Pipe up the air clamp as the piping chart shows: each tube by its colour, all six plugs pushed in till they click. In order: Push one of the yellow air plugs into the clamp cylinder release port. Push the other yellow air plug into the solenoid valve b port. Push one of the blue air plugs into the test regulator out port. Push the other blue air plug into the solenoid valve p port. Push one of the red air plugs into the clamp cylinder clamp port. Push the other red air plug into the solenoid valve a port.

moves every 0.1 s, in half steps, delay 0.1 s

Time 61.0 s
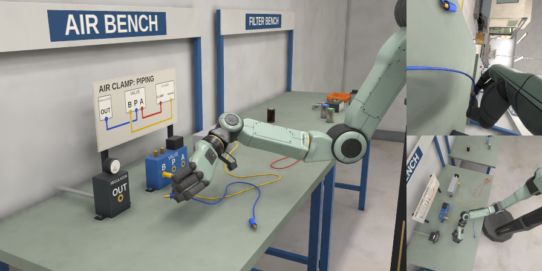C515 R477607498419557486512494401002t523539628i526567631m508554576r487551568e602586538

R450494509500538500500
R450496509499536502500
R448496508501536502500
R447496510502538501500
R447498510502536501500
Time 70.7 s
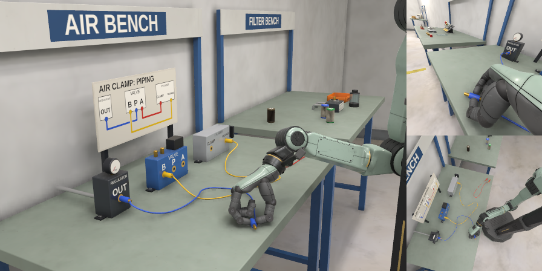C515 R530625489500588453401495490002t522539629i524570631m508552589r487549579e642597538

Rt500503498i500497498m500500499r500500499
Rt501507496i501494496m500500496r500500496
R499498502t501510495i502492495
R497484512499508498500t501509496m500500496r500500496
R494470521497516497500t501510497i502491496m500500496r500500497
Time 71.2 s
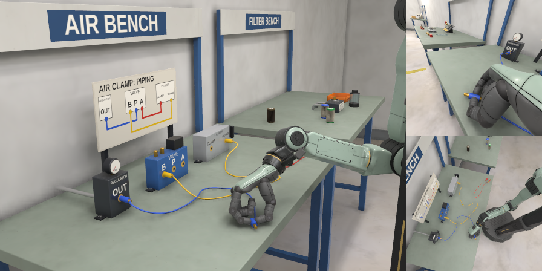C515 R530625490500588453401495491000t523541627i525568630m508552586r487549576e642597538

R491472533495524496500t501508497i501493497m500500496r500500497
R488480542493530494500t501509497i501492496m500500496r500501497
R485486548493534494500t501507497i501492496m500500496r500501497
R483490547493534494500t501508497i501491496m500500496r500501497
R481492547493534496500t501509496r500501497
